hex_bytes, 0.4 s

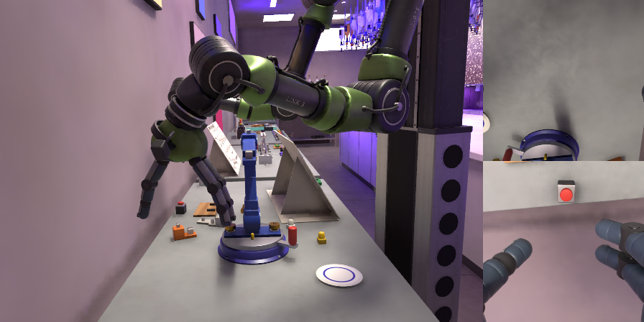R -221 203 1261, -12 99 1, -4 0 -100, 51, tips 0 -35 145, 12 33 147, -12 33 147. L -100 182 554, 0 100 0, -96 0 27, 126, tips 0 75 145, 12 -74 147, -12 -74 147. Base. Camera 415, -1 18 98, 100 4 0

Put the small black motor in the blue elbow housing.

837839A5480A8038BD97E800800800800800800800800800800800800800800800000800800800800800800800800800800800800
